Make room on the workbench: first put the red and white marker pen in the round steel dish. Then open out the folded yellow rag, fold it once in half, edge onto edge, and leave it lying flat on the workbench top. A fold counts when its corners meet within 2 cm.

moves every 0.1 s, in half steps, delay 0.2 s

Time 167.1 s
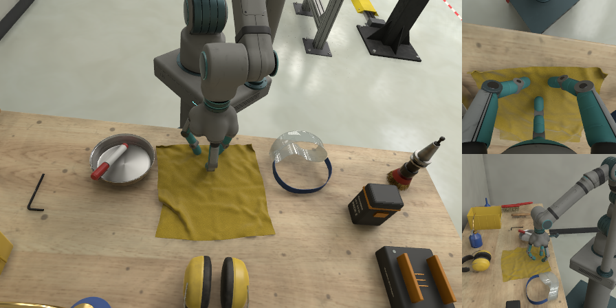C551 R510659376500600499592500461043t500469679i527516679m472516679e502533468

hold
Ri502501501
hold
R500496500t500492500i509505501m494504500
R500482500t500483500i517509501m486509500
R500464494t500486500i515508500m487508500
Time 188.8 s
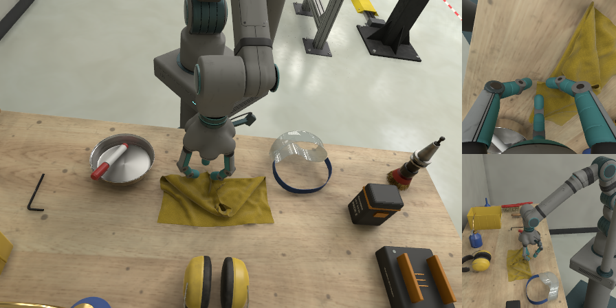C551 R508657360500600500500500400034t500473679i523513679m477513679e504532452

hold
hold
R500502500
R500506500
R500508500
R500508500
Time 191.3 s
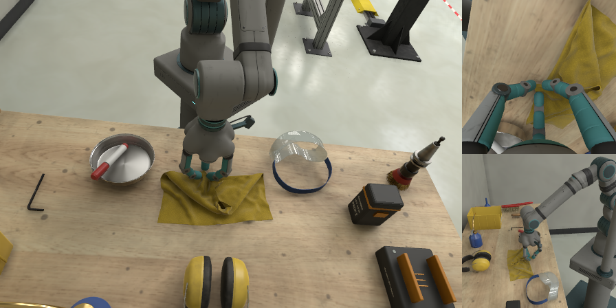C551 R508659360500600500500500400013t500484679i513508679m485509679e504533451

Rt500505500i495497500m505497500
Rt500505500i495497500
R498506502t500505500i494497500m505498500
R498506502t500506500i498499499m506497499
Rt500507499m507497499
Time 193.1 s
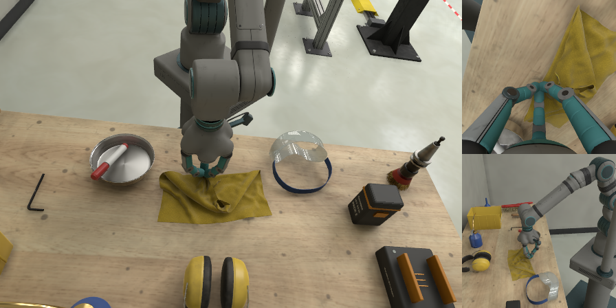C551 R507654359504600506507506400000t500493680i507505681m493504679e504533448

R498488496
R500496498502498500500t500507496i491494493m508495495
hold
Rt500506496i491494493m508495495
Rt500508495i489493492m510495494
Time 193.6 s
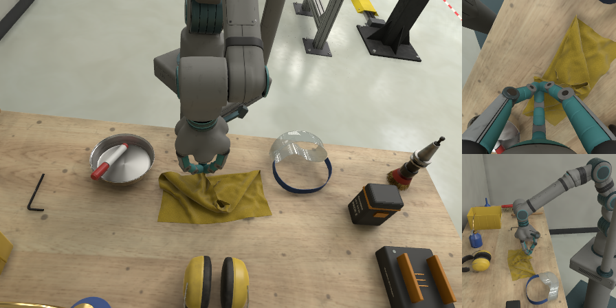C551 R506650358507599512513511401000t500492680i508505681m492505679e503534446

Rt500506496i492495494m507496496
Rt500504497i494497496m505498497
hold
R504500498498500500500t500502498i495498497m504499498
R511502493492500503500t500497499i500501498m499502499
R523506486487500507500t500491499i506504498m493505499
R533510481479498512500t500489500i508505499m492506500
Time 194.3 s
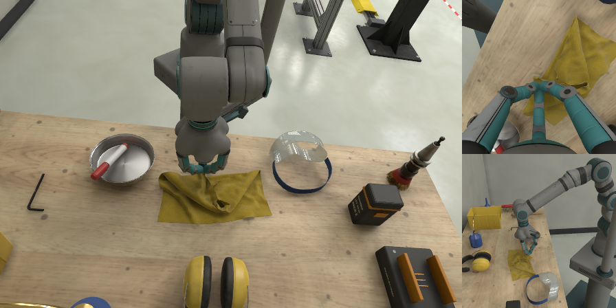C551 R507651357507599509513508401000t500491679i509505680m491505679e504534447

R531518481481498510500t500492500
R519526486m496502501
R507526493496500500500m499500500
hold
R502502500i500499500
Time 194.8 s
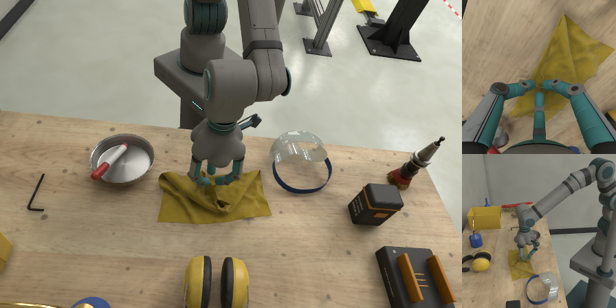C551 R513656353500600498514498401019t500481678i516510679m484511679e506534448

Rt500501501m501499500
hold
Rt500501500
R500502500
R500506500
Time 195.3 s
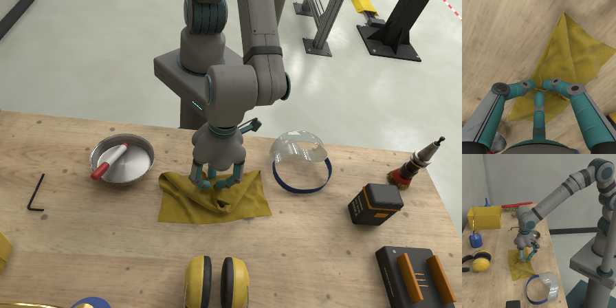C551 R513656352501600497514497401018t500481679i516510679m484510679e506534448

R500508500
R500508500
R500508500
R500508500
R500508502m499500500
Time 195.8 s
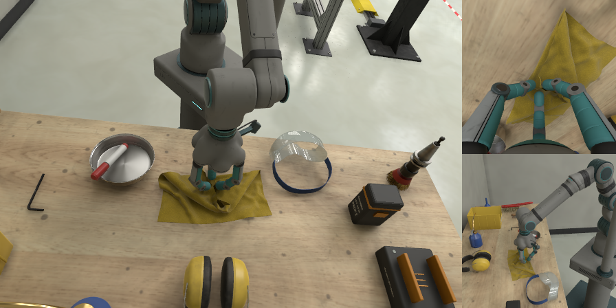C551 R513658352501600497514497401017t500482679i516509679m485509679e507535447

R500500500
Ri499500500
hold
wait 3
Rt500497500i503502500m497502500
Rm496502500
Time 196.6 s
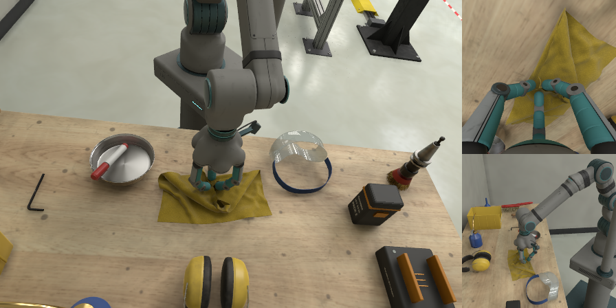C551 R513658352501600497514497401016t500482679i516509679m484509679e507535447

R500502496500498502500t500495500i506504500m494503500
R500504494t500495501i504502501m494503501
R502504494t500492501i506503501m492504501
R500504494t500493501i505503501m493504501
R500504494t500491501i507505501m492505501
R500504496t500492501i507505501m494505501
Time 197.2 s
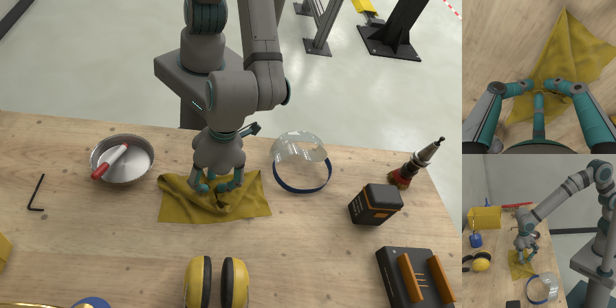C551 R513659351500600497515497401030t500476678i521511679m477512678e507535446

R502506496t500490501i508506500m493505501
R500506496i507505500
R500506496t500490501i508505500m493505500
R500506496t500491502i507504501m494505501
R500506496t500489502i507504501m493505501
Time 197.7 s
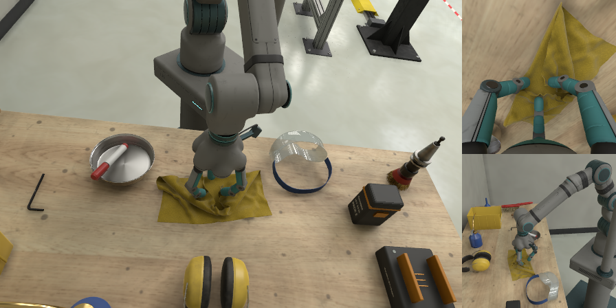C551 R513659349500600497515497401047t500467678i529517678m470517679e507536444

R500506496t500494501i503502500m497502500
R500506496t500498500i499499499m501499499
R500508498
R500506496i500500501m501500500
R502506494t500499501i501501501m499501501
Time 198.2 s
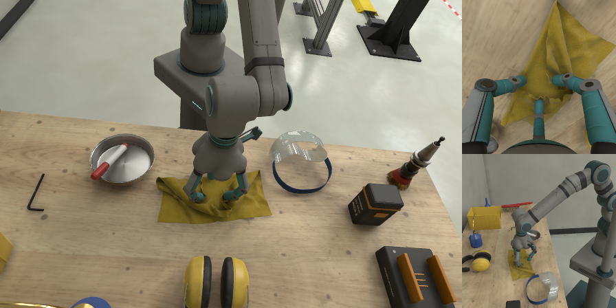C551 R514659348500600498515498401058t500461678i534519678m466519678e507536443

R502506494t500496501i504503501m496502501
R502506496t500495501i505503501m495503501
R500506494t500493501i507504501m494504501
R500506494t500492501i507504501m493505501
R502506496t500491500i508505500m493505500
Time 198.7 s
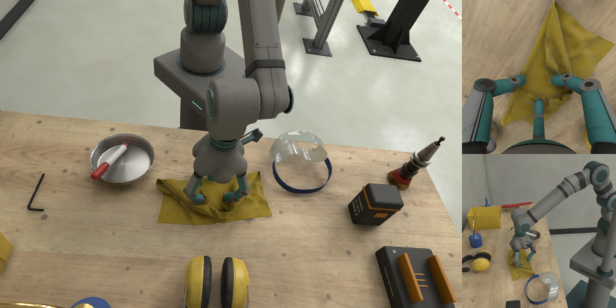C551 R514659346500600498515498401065t500458678i537521679m463521679e508537442

R502506496t500490500i508505500m492505500
R500506496t500489501i508506500m492505500
R500506496t500490501i508506500m492505500
R500506496t500488501i508506500m492505500
R500506496t500489501i507505500m493504500
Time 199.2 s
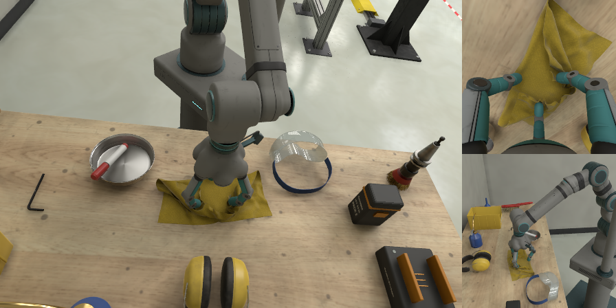C551 R514659344500600497515498401086t500449678i546527678m454527679e508538440

R500506496t500488501i507504500m493505500
R500506498
R500506498t500494501i503502500m497502500
R500506496t500499500i500500501m500500501
R500506496t500507500i492495500m508495500
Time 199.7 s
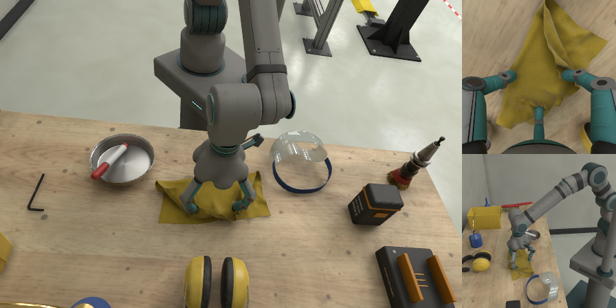C551 R514659343500600498515498401105t500439679i554532678m446532678e508538439

Rt500515498i482489497m518489497
Rt500523496i473485493m527485493
Rt500519496i479488494m521488494
Rt500511498i490494498m510494498
Rt500504501i499499502m501499502
